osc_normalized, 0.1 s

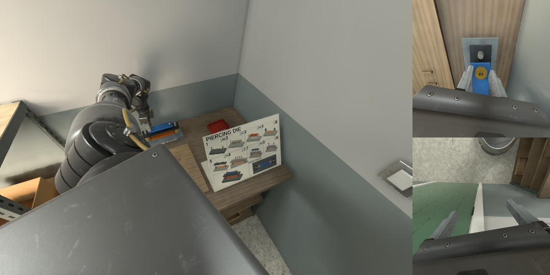R 512 -341 438, 0 0 -100, 0 100 0, 110. L 268 820 124, 1 2 -100, 48 88 2, 35. Base. Head 52 48. Camera 99 62 802, 42 53 -74, 78 -62 0

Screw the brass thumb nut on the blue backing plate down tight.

[0.000, 0.000, 0.000, 0.000, 0.000, 0.000, -1.00, 0.003, 0.003, -0.004, 0.002, -0.003, 0.321, 0.36, 0.000, 0.000, 0.000, 0.000, 0.000]
